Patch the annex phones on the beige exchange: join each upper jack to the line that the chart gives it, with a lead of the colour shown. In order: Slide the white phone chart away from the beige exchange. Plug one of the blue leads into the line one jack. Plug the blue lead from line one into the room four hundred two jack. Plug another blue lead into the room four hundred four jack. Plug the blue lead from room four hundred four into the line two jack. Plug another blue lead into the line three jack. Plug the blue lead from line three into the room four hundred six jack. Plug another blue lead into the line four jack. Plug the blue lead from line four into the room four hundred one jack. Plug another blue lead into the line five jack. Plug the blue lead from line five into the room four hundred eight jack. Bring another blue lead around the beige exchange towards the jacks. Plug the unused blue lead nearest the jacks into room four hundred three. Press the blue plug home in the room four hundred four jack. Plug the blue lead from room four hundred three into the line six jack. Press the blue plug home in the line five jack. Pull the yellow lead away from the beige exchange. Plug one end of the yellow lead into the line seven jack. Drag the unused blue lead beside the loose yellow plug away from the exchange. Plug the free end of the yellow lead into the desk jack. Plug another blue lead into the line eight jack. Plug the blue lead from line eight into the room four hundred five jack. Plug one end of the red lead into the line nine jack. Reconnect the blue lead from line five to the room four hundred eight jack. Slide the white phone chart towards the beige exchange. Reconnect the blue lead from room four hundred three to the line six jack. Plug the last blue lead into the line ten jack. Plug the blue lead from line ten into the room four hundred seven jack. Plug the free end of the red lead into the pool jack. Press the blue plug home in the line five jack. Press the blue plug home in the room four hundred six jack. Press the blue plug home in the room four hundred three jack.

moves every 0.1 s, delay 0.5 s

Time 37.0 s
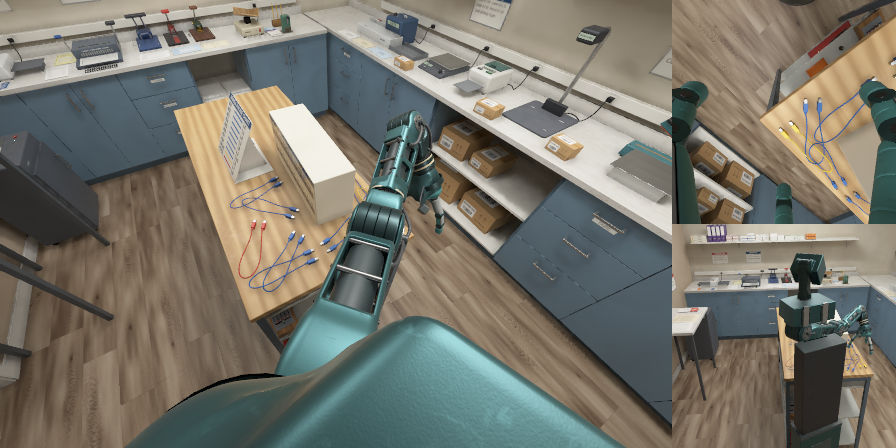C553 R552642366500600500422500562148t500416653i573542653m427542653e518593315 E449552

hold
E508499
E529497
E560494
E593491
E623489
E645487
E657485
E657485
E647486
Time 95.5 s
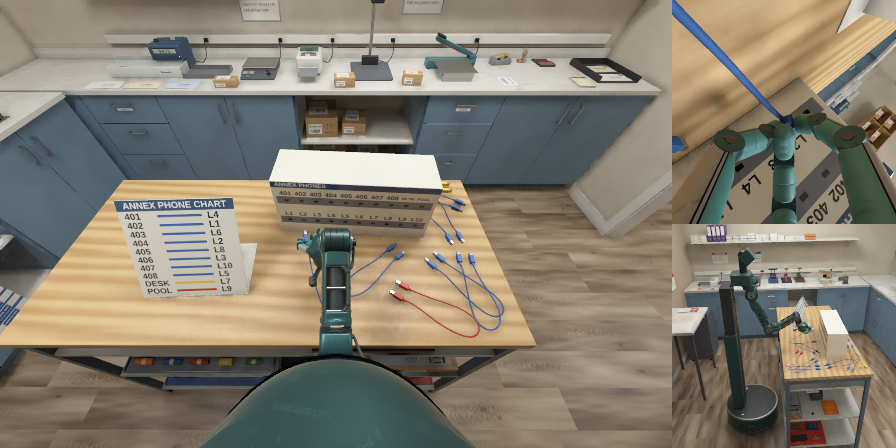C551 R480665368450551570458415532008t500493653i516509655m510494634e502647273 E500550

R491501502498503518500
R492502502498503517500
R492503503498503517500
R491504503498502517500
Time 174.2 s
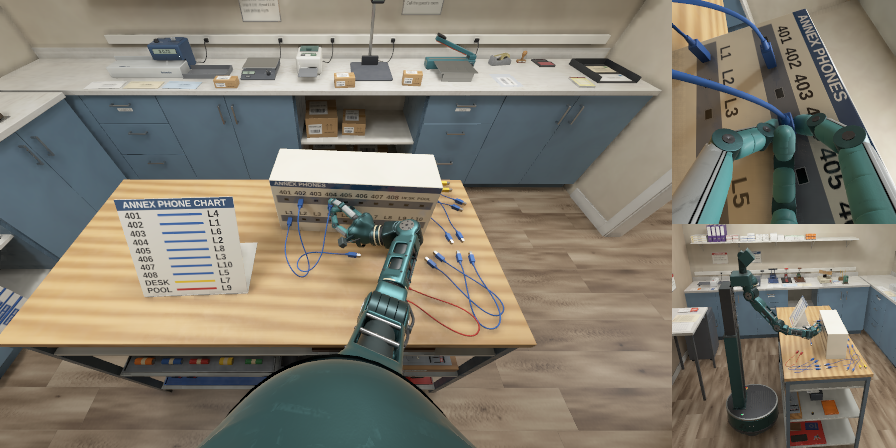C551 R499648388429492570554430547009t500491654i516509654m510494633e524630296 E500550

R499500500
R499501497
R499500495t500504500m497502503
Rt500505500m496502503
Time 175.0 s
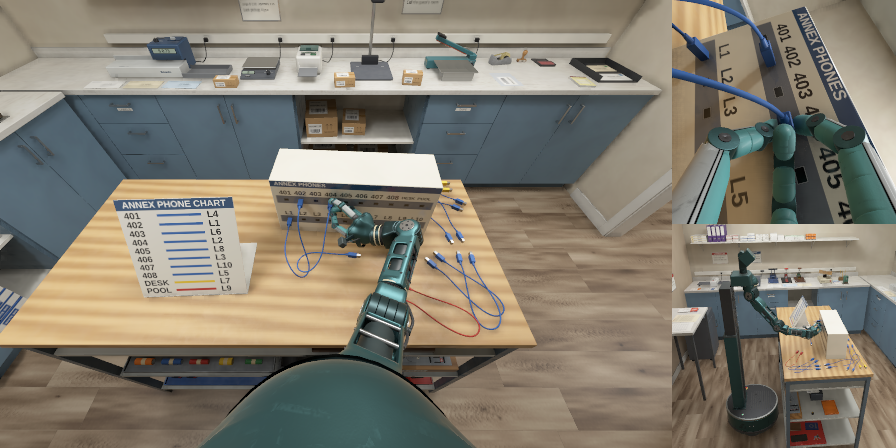C551 R499648387430492571555430546010t500490653i515509654m511494633e524631294 E500550

R499499499
R499499500t500501498m501499499
Rt500502499m501499499
Rt500504498
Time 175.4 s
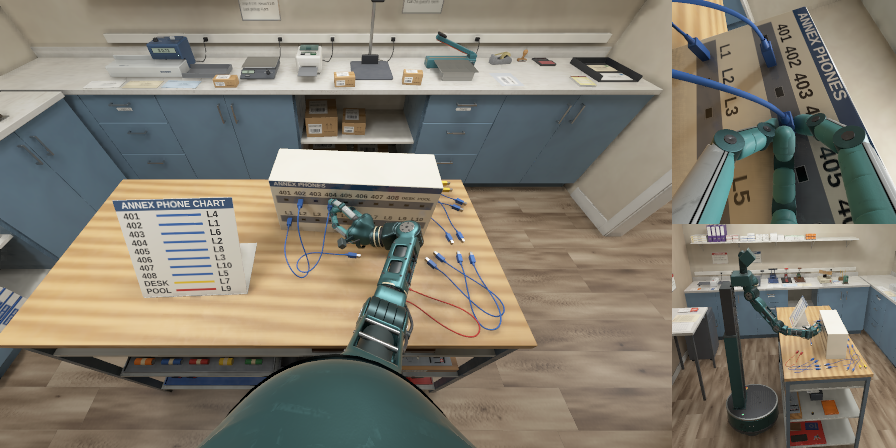C551 R499648387430492571555430546008t500491655i516509655m508495635e524632293 E500550

Rt500507498
Rt500509497
Rt500511496m499500501
Rt500498498i506504500
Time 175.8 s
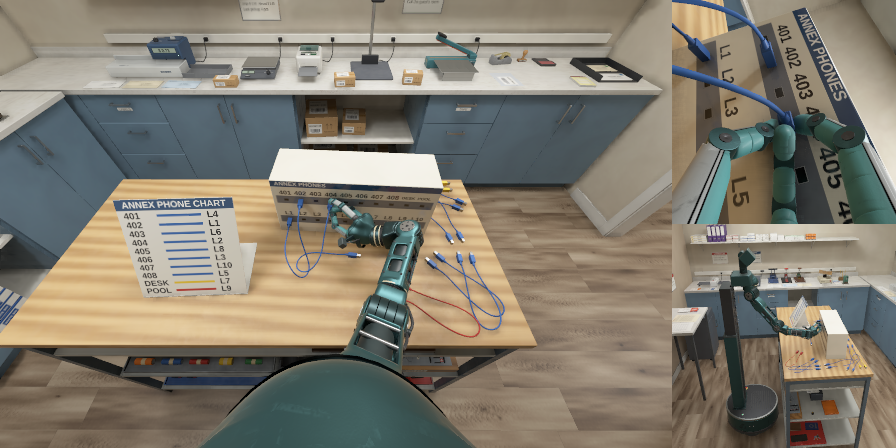C551 R499647387430492571555430547010t500489653i515509654m510494634e524631294 E500550

Rt500490497i510505499
Rt500490497
Rt500488499i507504500
R500500500t500497502i501500501
Rt500502503i498499501
Ri497498501
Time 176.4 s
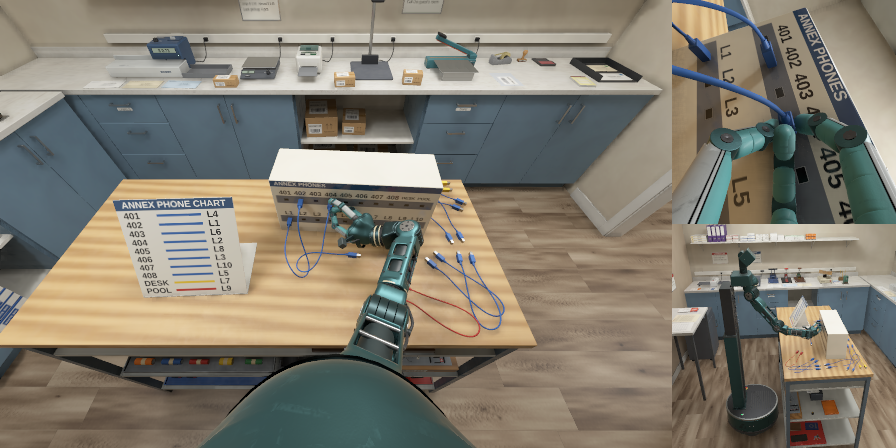C551 R499648387430492571555430547012t500489652i518510654m510494634e524631294 E500550

Rt500503501
hold
hold
hold
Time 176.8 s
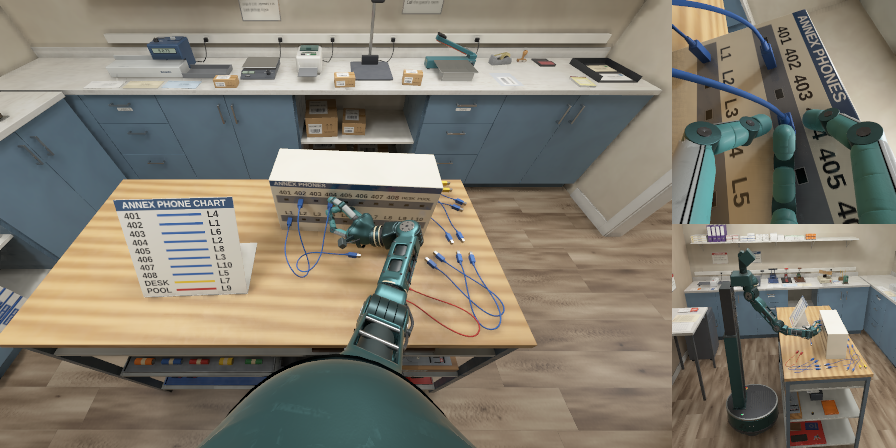C551 R499648387429492570555430547025t500478652i525514654m510494634e524631294 E500550

R503500497
R507499493
R513500488i500500499
R518499485t500501499i501500498
R524498482t500502499
R525496481
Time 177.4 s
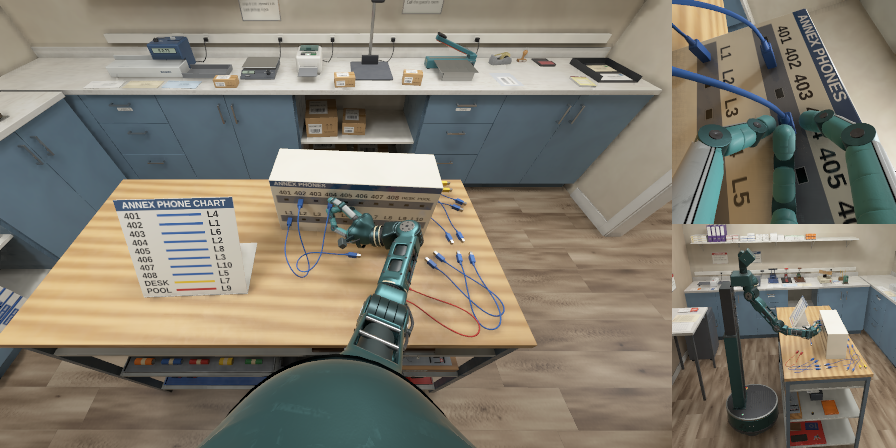C551 R499648387429492570555430547020t500482654i522513655m510494634e524631294 E500550

R517497487
R506499495
hold
hold
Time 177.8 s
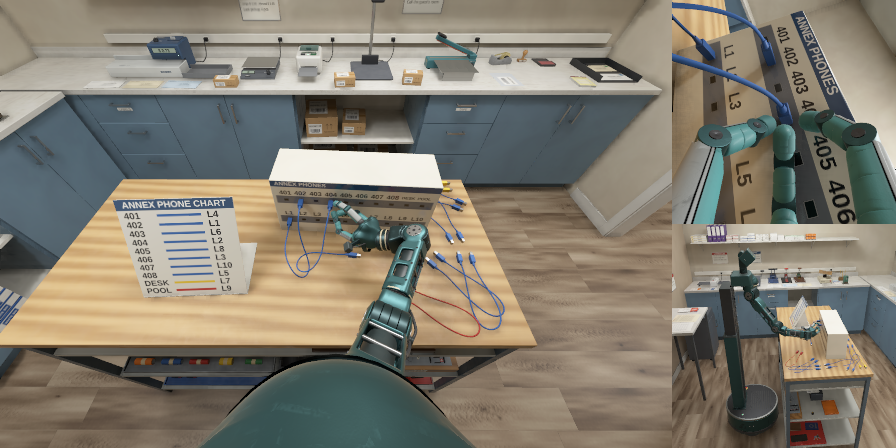C551 R504647383430492571555430547020t500482653i522513654m510494634e526633291 E500550

hold
hold
R500495500e500497500
R500487500e500488500
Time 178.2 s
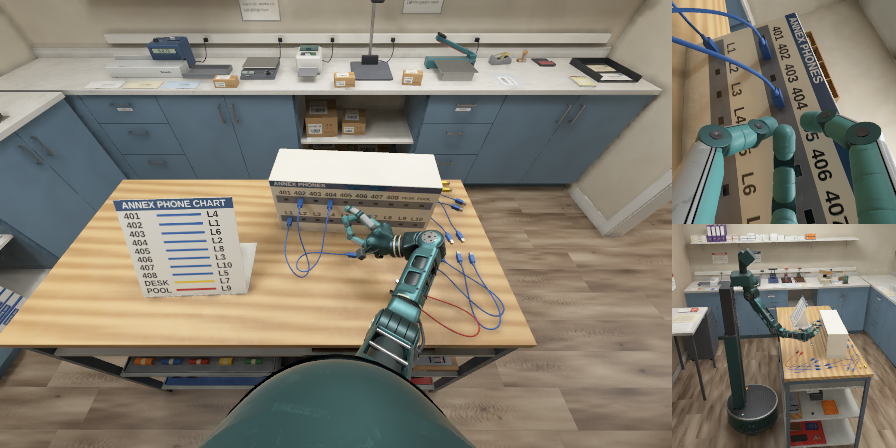C551 R511646378430492570555430547019t500484653i523513653m510494634e528634288 E500550

R500479500e500480500
R500475500e500477500
R500476500e500478500
R500482500e500479500
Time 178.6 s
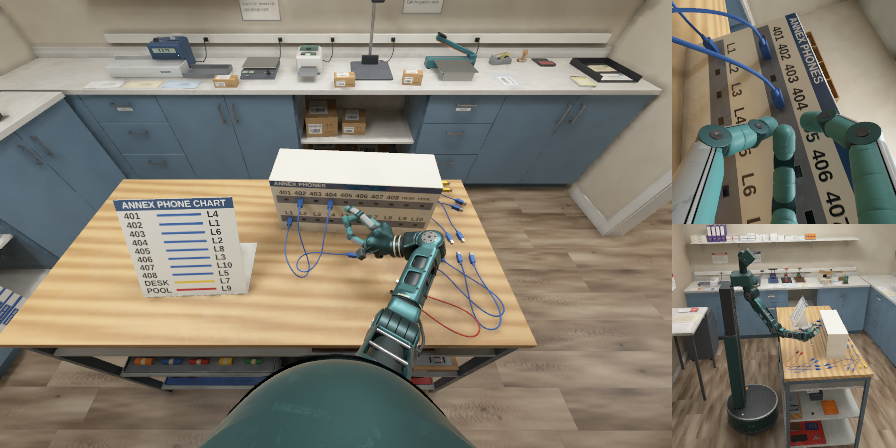C551 R511646378429492570555430547019t500484653i523513653m510494634e529634288 E500550

R500491500
hold
hold
hold
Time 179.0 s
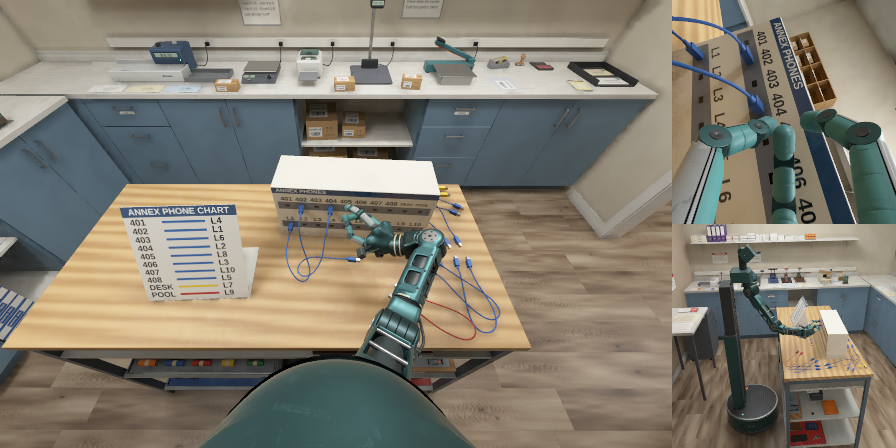C551 R511645378429492570555430547019t500484653i523513653m510494634e529635288 E500550

hold
R499503499497500501500
R499507498493500503500
R499512496488501505500
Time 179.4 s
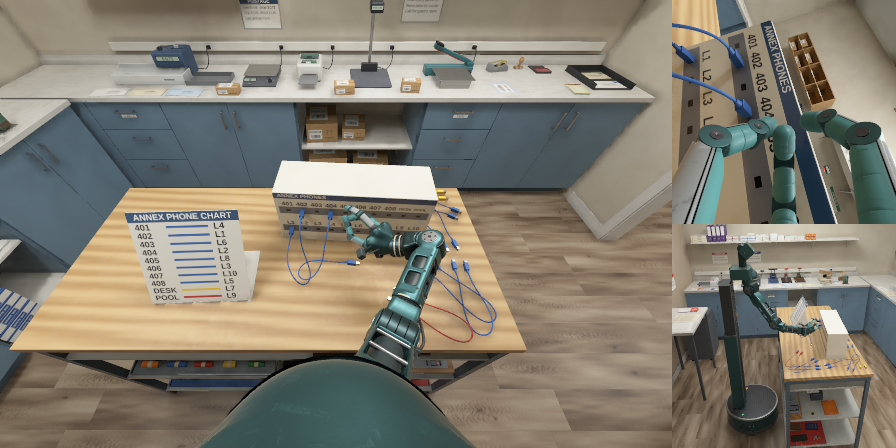C551 R511646378429492570555430547019t500484653i523513653m510494634e529634288 E500550

R500516494485501506500
R500518494484501506500
R500516495484502506500
R500514495483502506500
R501513495483502506500
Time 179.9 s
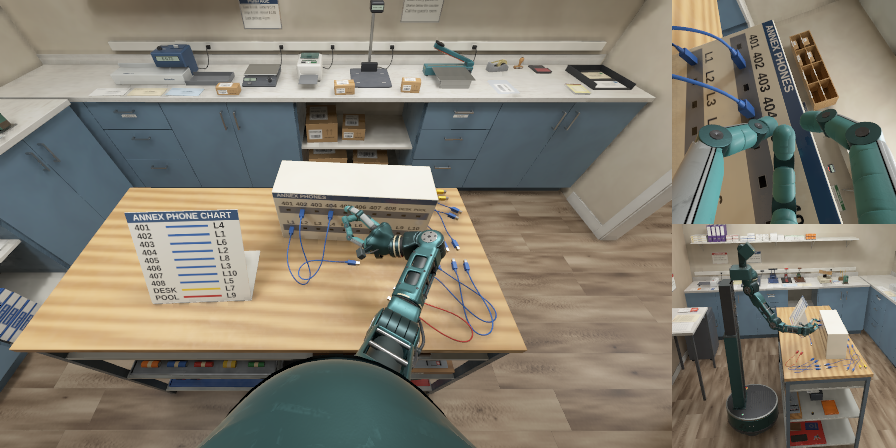C551 R511647377430494571556434550019t500484653i523513653m510494634e529634288 E500550

R502511496484502506500
R503511497484503505500
R505509498484504505500
R506508499484504506500
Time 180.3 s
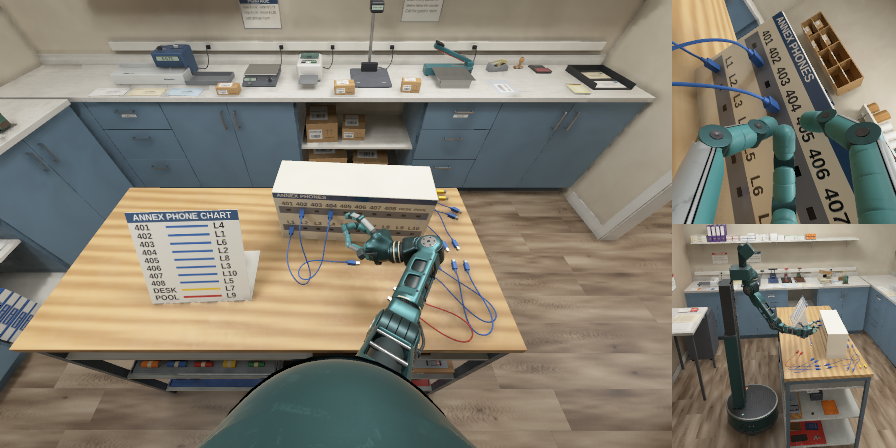C551 R511654375431504573562451561019t500484653i523513653m510494634e529635287 E500550

R506507499483504506500
R506506500483504505500
R507505501484504504500
R507504501484504503500
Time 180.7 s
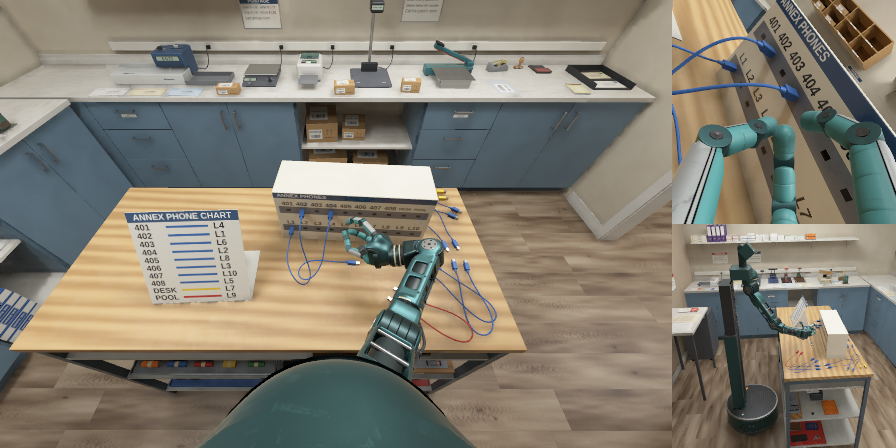C551 R511660373433516573567472568019t500484653i523513653m510494634e529634287 E500550

R506505501483504503500
R505505501483504502500
R504507501483503501500
R502508501483503499500
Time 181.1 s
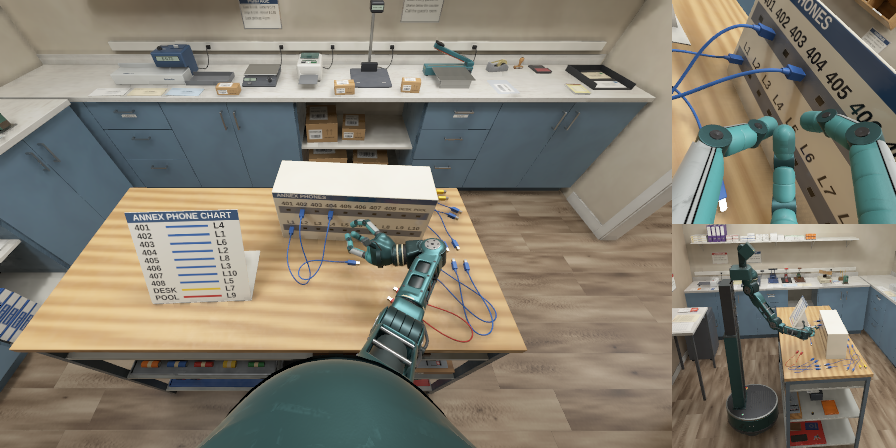C551 R514663373436529571573494568019t500484653i523513653m510494634e531633289 E500550

R501509501483502497500
R500510500483501496500
R498511499483500494500
R496513498484500492500
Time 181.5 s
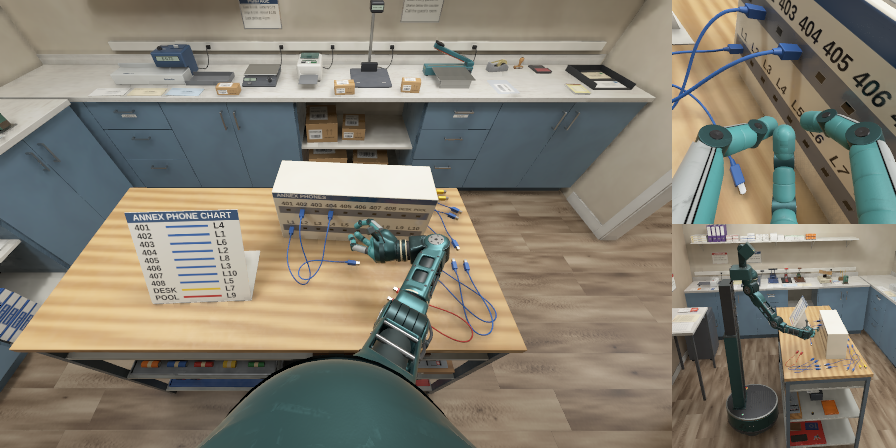C551 R517666373438543566576512563019t500484653i523513653m510494634e532630291 E500550

R496513497486499490500
R495514496486498490500
R495515495487497489500
R495515495488496487500
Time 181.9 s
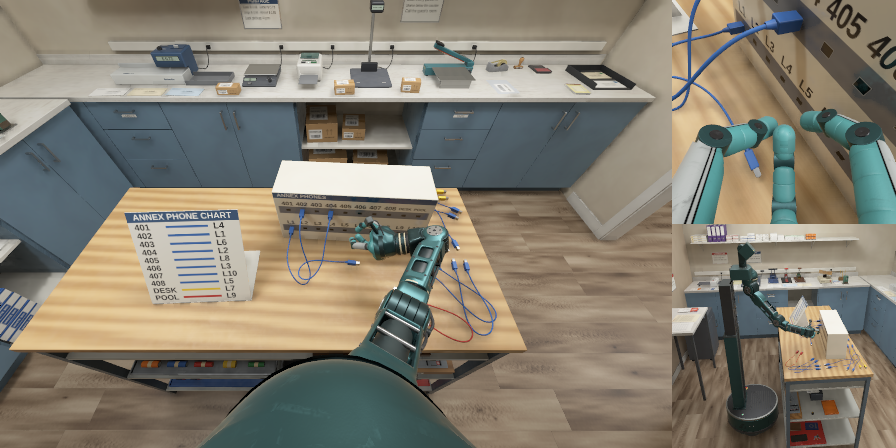C551 R517670373442560555579525556019t500484653i523513653m510494634e533627295 E500550

R496515495489495486500
R496513495490495486500
R497512493491495486500
R498511493491494486500
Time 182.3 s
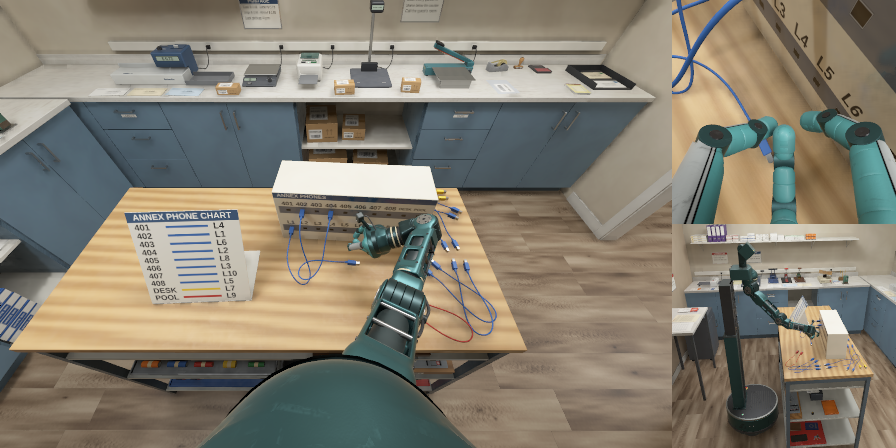C551 R516676372450577540581526552019t500484653i523513653m510494634e531623300 E500550

R499510494492494486500
R499508494493494486500
R500506495495495488500
R501503497496497492500
